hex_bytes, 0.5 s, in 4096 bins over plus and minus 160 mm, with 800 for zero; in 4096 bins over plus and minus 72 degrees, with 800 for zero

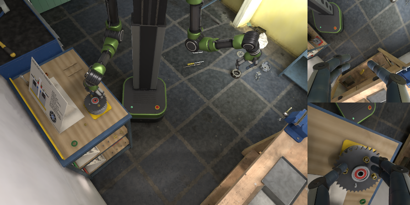R -293 1199 642, 15 99 -7, 89 -16 -42, 55, tips 0 -36 146, 12 36 147, -12 36 146. L 628 977 752, 0 100 0, 100 0 -2, 40, tips 0 29 145, 12 -28 147, -12 -28 146. Base. Camera 2176, 6 89 45, 100 -7 0

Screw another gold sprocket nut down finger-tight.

7656F77D68008008008F28007F38008008008008008008008007FA7FD800800800AE3800800800800800800800800800800800800
